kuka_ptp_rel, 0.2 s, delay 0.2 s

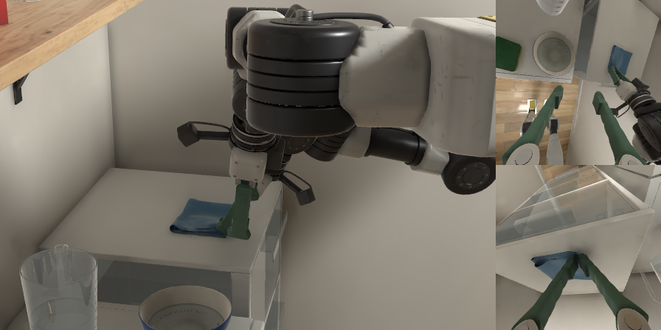R joints 40 13 -22 98 -16 -89 -136, 633 -250 899, 47 -15 -87, 14 98 -10, 3. L joints 112 16 -97 96 -59 -4 171, 560 -22 1041, 15 -39 -91, 0 -92 39, 64. Torso joints 522. Camera 351 1103 1582, 17 -91 -38, -98 -18 1

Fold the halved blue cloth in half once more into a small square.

R: PTP_REL {A1 0.74, A2 -0.83, A3 0.96, A4 0.26, A5 -0.53, A6 -1.29, A7 -0.66}
R: GRIP(5.5)
